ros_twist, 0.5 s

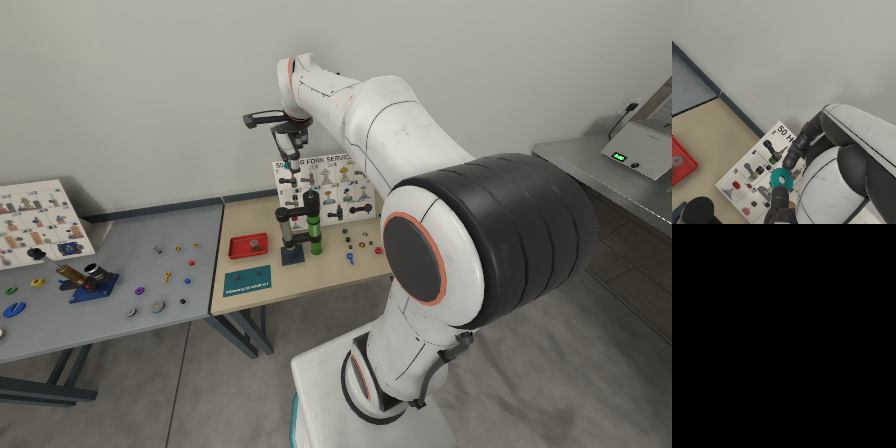R 620 26 1132, 2 -1 -100, 100 7 2, 14, tips 24 41 155, 25 89 157, 9 64 89, -15 61 80, -31 59 73. Base. Head -23 48. Camera 14 126 1521, 62 -26 -74, -39 -92 0

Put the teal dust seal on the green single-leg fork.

twist: {linear: {x: -0.128, y: -0.073, z: -0.048}, angular: {x: 0.02, y: 0.00, z: 0.00}}
gripper: {position: 0.000}
thumb: {thumb_x: 0.000, thumb_y: 0.000, thumb_z: 0.000}
index: {index_x: 0.000, index_y: 0.000, index_z: 0.000}
middle: {middle_x: 0.000, middle_y: 0.000, middle_z: 0.000}
ring: {ring_x: 0.000, ring_y: 0.000, ring_z: 0.000}
little: {little_x: 0.000, little_y: 0.000, little_z: 0.000}
cmd_vel: {linear: {x: 0.000, y: 0.000}, angular: {z: 0.000}}
head: {pan: 0.00, tilt: 0.00}
